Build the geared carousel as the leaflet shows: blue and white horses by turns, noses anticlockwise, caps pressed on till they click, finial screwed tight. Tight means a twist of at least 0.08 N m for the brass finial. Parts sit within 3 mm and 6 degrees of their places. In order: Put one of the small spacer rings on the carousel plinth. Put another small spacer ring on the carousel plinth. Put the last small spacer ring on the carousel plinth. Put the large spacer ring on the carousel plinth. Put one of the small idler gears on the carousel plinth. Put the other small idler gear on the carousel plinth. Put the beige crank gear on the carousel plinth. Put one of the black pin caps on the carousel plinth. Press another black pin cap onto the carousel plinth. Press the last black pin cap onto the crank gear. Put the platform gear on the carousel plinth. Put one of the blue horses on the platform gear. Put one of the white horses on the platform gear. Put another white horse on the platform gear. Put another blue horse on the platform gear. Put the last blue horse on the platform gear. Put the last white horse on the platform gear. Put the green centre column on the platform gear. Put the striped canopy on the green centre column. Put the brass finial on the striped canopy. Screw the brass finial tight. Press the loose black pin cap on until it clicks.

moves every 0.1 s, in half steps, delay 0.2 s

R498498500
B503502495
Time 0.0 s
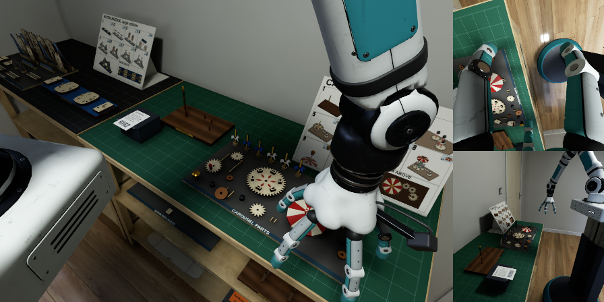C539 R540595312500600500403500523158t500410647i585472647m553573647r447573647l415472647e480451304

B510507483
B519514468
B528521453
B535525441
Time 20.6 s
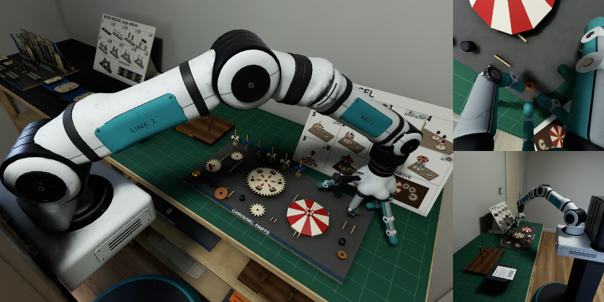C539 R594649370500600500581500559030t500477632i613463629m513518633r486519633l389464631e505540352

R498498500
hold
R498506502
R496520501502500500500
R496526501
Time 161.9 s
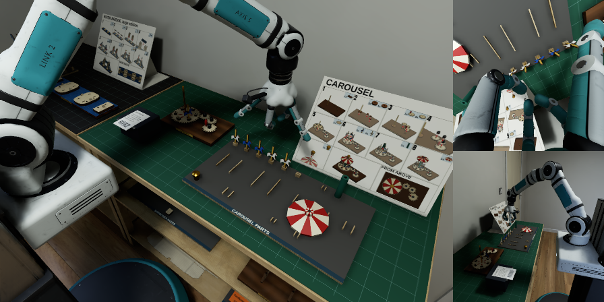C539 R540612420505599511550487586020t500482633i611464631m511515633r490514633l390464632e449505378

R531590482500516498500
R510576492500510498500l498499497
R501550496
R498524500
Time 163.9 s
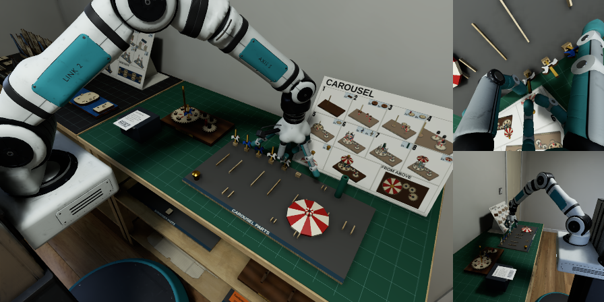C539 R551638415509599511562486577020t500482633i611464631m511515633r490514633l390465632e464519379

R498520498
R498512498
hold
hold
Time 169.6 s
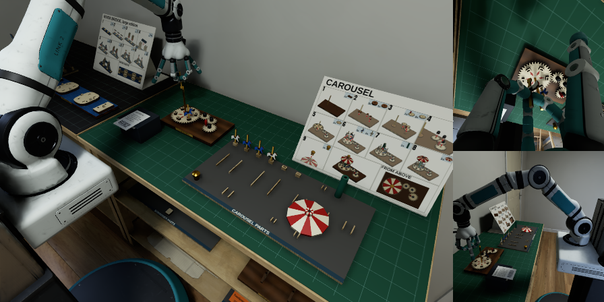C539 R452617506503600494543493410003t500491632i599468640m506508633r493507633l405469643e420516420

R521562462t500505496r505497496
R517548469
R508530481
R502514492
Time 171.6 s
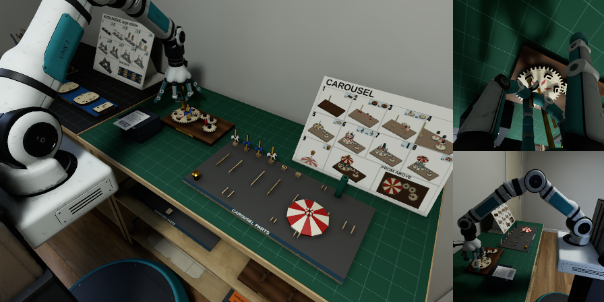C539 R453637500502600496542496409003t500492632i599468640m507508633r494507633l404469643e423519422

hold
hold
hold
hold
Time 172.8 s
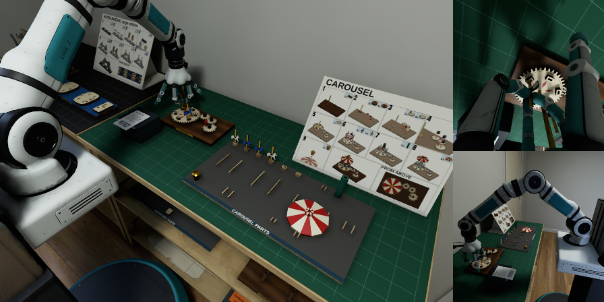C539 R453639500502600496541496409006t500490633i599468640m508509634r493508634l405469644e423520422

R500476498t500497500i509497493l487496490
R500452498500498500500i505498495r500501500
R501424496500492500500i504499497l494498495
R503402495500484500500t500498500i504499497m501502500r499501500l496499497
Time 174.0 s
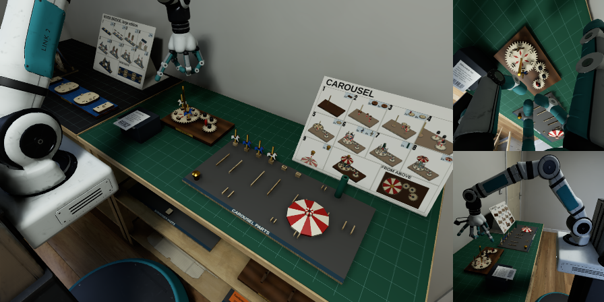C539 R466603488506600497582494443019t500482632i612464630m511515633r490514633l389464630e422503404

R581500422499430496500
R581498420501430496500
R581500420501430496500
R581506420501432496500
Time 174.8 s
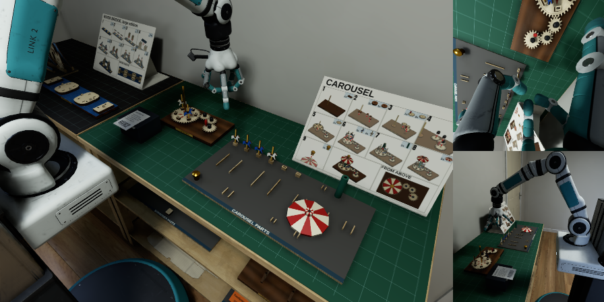C539 R501605455510599506591489541020t500482632i613464629m511515633r490514633l387464629e430497387

R519598480501458496500
R506590489500466498500
R499570496500480498500
R498546498
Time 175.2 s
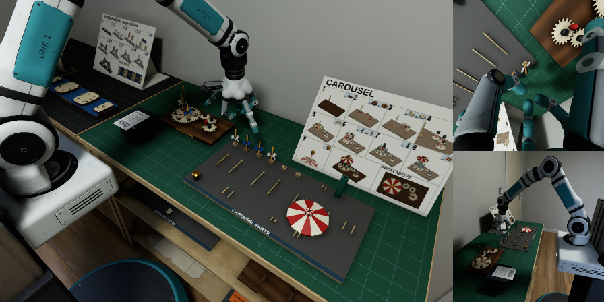C539 R510623447509599510569487572020t500482632i613464629m511515633r490514633l387464629e439502389

R498520500
hold
hold
hold
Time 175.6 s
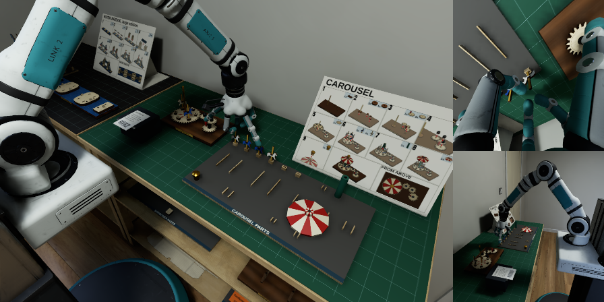C539 R510634446508599511562486577020t500482632i613464629m511515633r490514633l387464629e444506392

hold
R498500500
hold
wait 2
R500512498500498500500
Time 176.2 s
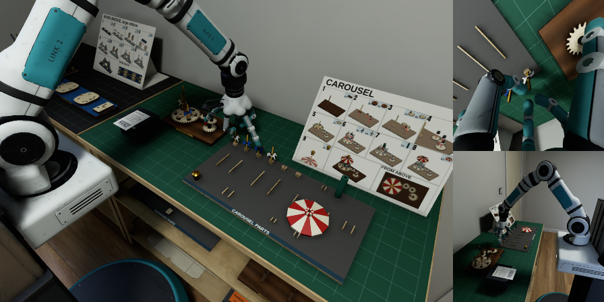C539 R510635447509599511562486577020t500482632i613464629m511515633r490514633l387464629e444506392

R502526500
R502534500
R500532500
R498524498
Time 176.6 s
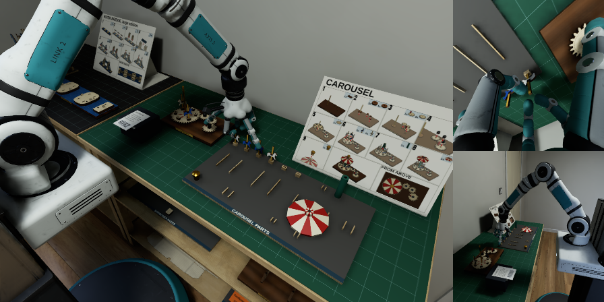C539 R511638447508599511561486578020t500482632i613464629m511515633r490514633l387464629e445508393

R498516498
R498508498
R500502498
hold
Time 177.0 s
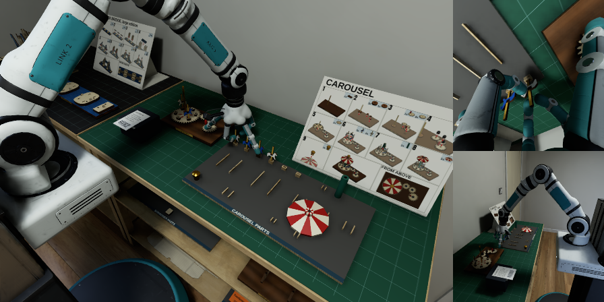C539 R510644447508599511561486578020t500482632i613464629m511515633r490514633l387464629e447511395

Rt500501501m499498500r501498500
Rt500505501m497496500r503496500
Rt500505500m497496500r503496500
Rt500506500m497495500r503496500
Rt500506499m497495499r503496499
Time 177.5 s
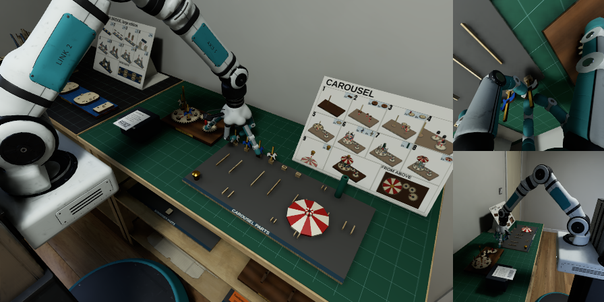C539 R511644447509599511561486578014t500485633i613464629m509513633r491512633l387464629e447511395

Rt500505500m497495500r503496500
Rt500505500m496496500r503496500
Rt500501499m499499499r501500499
Rt500503496i498500502m497498496r503498496l502500502
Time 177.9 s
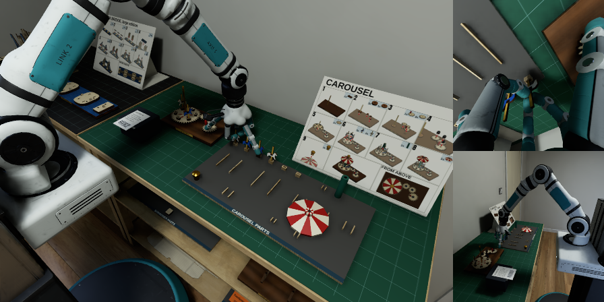C539 R511644447509599511561486578004t500491633i613464629m507508634r493508634l387464629e447511395

Rt500506494i494502505m496495494r504495494l505501504
Rt500508493m494494493r505494493l506502505
Rt500507494i494502505m495494494r505494494l506502505
R500496500i494502505l506502505
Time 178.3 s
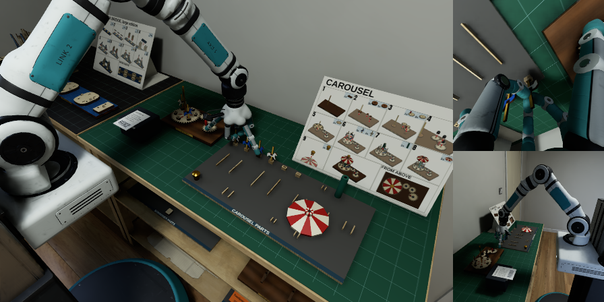C539 R511644447508599511561486578003t500491632i610464632m507508633r494508632l390464631e447511395

R500490500i494502505r505494495l506502505
R500484498i494502504l506502504
R498480498t500507495i494502504l506502504
R498476498i494502504l506502504
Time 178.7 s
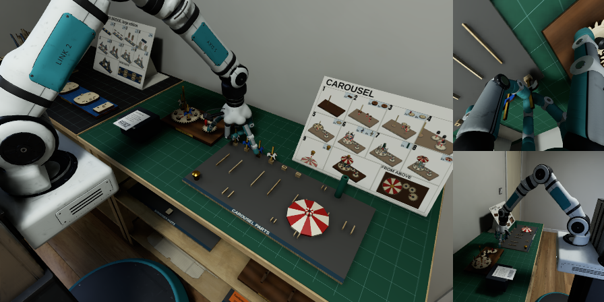C539 R511643447508599511561486578003t500491632i603467638m506508633r494508632l397466637e447511395

R500472500i493502504l507502504
R500472498l507502504
R500480498l507502504
Ri496501502l506502503
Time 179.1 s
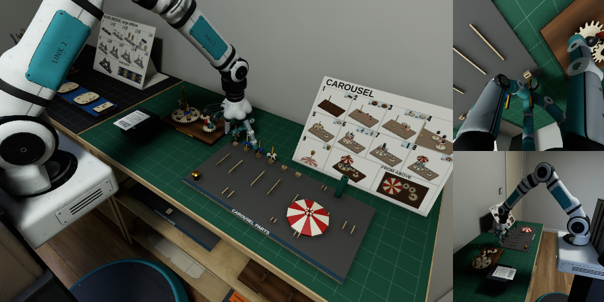C539 R511638447509599511561486578003t500491632i595469642m506508633r494508632l404469642e445508393

Ri496501502
hold
R498496498500498500500
R498476500500490500500
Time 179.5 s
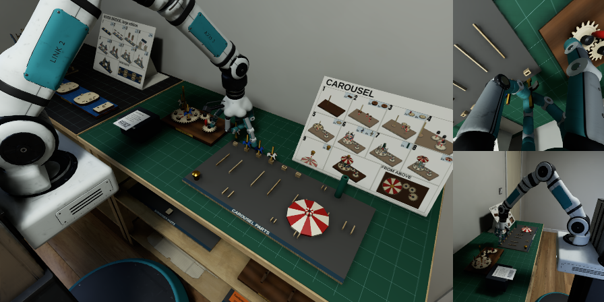C539 R511636447509599511561486578003t500491632i591470644m506508633r494508632l411471645e445507392

R496452501500478500500
R491426514500458500500
R481416529500442502500
R469426548498432502500
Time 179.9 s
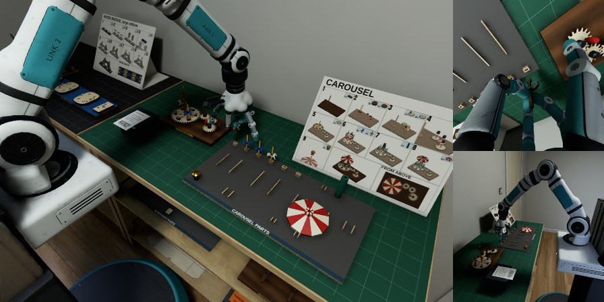C539 R510630448507599512551486585003t500491632i590470645m506508633r494508632l411471645e443505391

R460448561498428502500
R456470568498428500500
R456484568498428500500
R457494566498428500500
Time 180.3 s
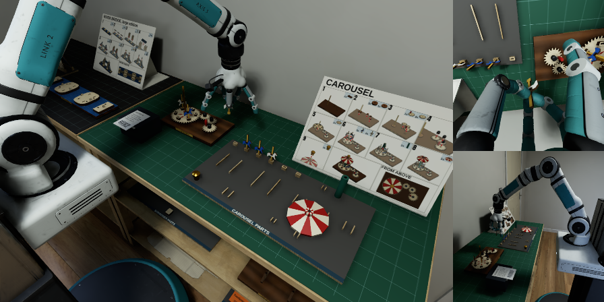C539 R503616459500599512503488599003t500491632i590470645m506508633r494508632l411471645e438502391

R457498564498428500500
R457500566500426500500
R455502566500426500500
R449510564500428498500
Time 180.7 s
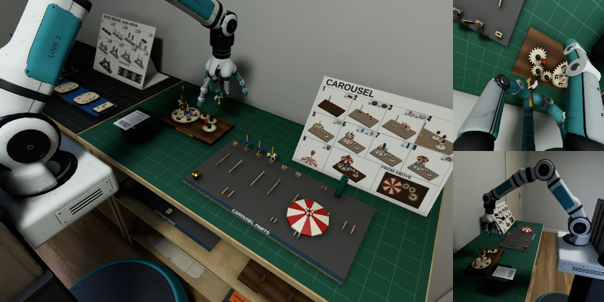C539 R493615474495599509451490587003t500491632i590470645m506508633r494508632l411471645e436506398

R444518559500428498500r505493494
R438536548500428498500
R435552535500432498500
R439562517500444498500
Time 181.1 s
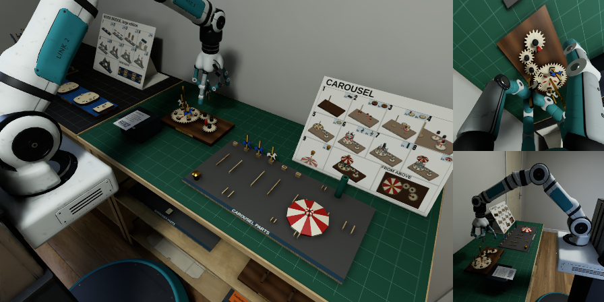C539 R482618488492600505413491548003t500491632i590470645m506508633r494508632l411471645e435511407

R448562503500456500500
R468546497500476500500
R484530497502492500500
R497512497
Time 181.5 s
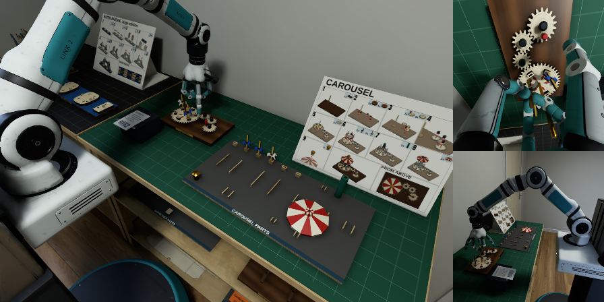C539 R470631491492600501401492511003t500491632i590470645m506508633r494508632l411471645e432516414

hold
R501498496
R500498498500500500500
R500500498
R501508496498504498500
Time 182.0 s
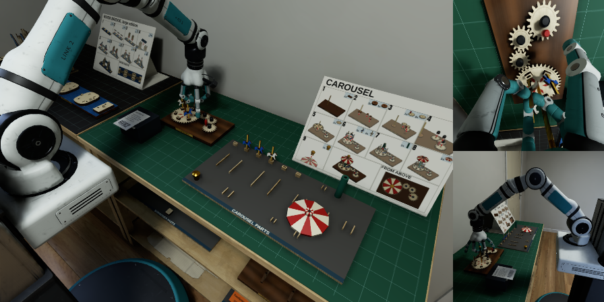C539 R469634491492600501401492510003t500491632i590470645m506508633r494508632l411471645e432517415

R501516496499506496500
R501518496
R501518496
hold
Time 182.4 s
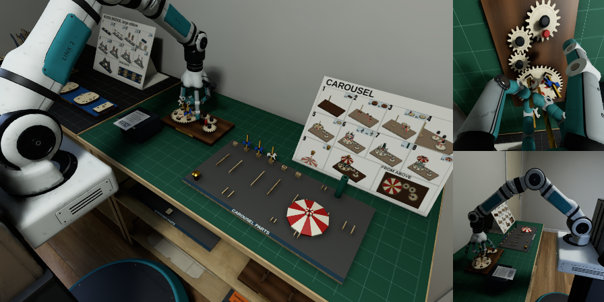C539 R469637491494600501401494513003t500491632i590470645m506508633r494508632l411471645e432517416

R500502498
hold
hold
hold
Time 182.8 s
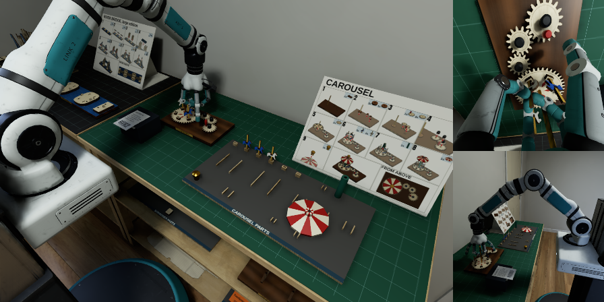C539 R469639491494600501401494513003t500491632i590470645m506508633r494508632l411471645e432518417

hold
hold
hold
hold
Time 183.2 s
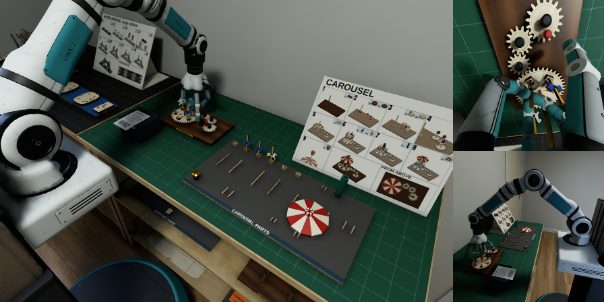C539 R469639491494600501401494513003t500491632i590470645m506508633r494508632l411471645e432518417

Rt500506496r505493493
hold
hold
R500498498500498500500t500508494m494492493r506491491l499500500
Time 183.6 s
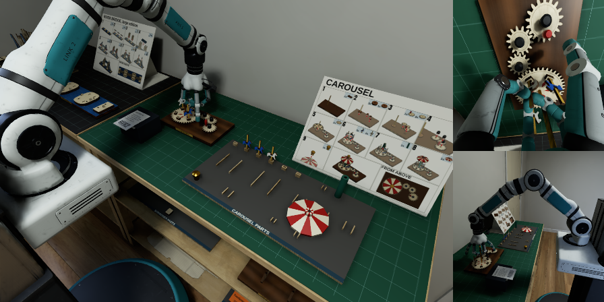C539 R469639491494600501401494513003t500491632i590470645m506508633r494508632l411471645e432518417

R500498500500496500500i501500499m494493493r506492492l498500499
Rt500503498i501500500m498497498r502497498l499500500
R500498498t500499500i501500500m500501500r500501500l501500500
Ri499500500m501501500
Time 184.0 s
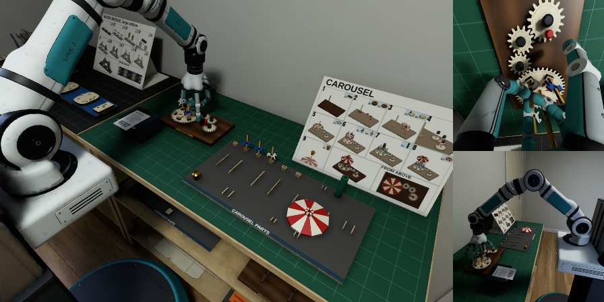C539 R469639492494600501401494511003t500491632i590471645m506508633r494508632l410471645e432519417

R501498496500498500500t500498500i499500500r499501500
Rm501501500r499501500
R500498498500500500500t500497500m501503500r498503500
Rt500496500m502503500
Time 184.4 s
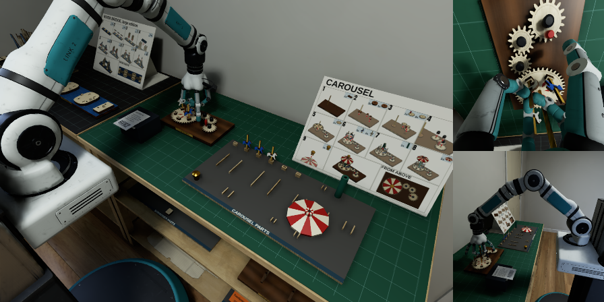C539 R469639491494600500401494510006t500490632i590471645m508509633r493509633l411471645e432519417

R500494498i510497495l490497495
R501476496i513496492m501501500l487496492
R501452496t500499500i513496492l483495490
R501424496i513496491l485495489
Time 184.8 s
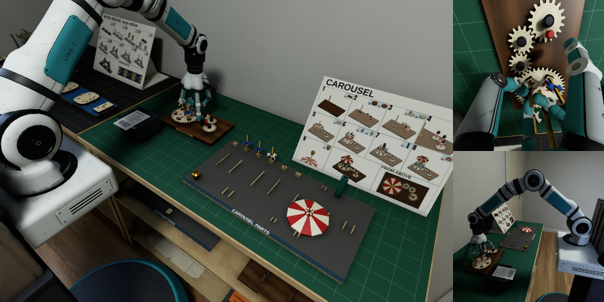C539 R469638492494600500401494510012t500486632i594469643m509512633r491511633l407470643e432519417

R501404494500502500500t500498500i510497492m500501500r499502500l489496492
R511392486500516500500t500497500i508498493m501503500r498503500l493498494
R522394474500530500500t500497500
R542410456498546502500
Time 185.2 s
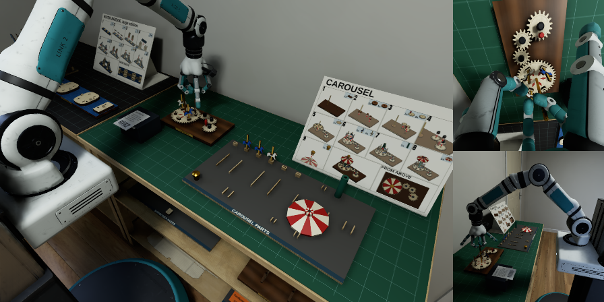C539 R469621491494600501401494512014t500484632i609464633m509512633r491512633l390464631e429512412

R559430437496556501500l498499498
R570458425496564499500i504498496
R573480422496568499500
R573494422496570501500l499500499
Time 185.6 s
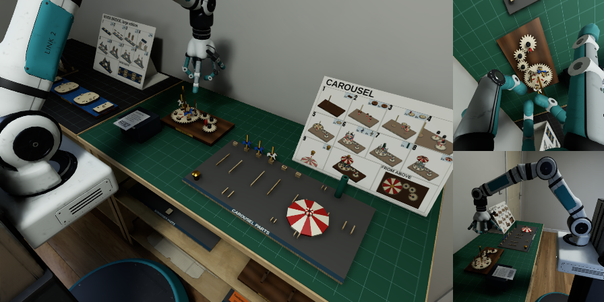C539 R480604481495600501412495547019t500482632i608465634m510514633r489514633l389464631e429505402

R572498424496570501500
R569498427498570500500i504499496
R567498427498568500500l498499498
R567502427496568501500
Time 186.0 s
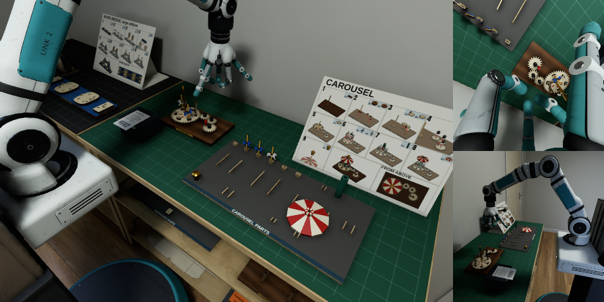C539 R495603464495600502448496585019t500482632i609464633m510514633r489514633l389464631e433502395

R567508427496570501500l498499498
R567524431498570502500
R562542434498570502500
R551570446497568503500
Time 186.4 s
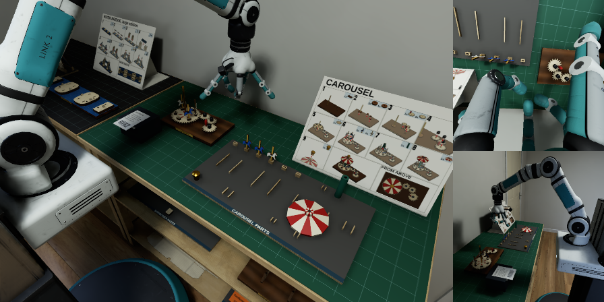C539 R510604449495600502497498600019t500482632i609465632m510514633r489514633l387463629e438502389

R535590461500564502500
R517598477500554502500
R506592489498544500500
R500570498500530500500
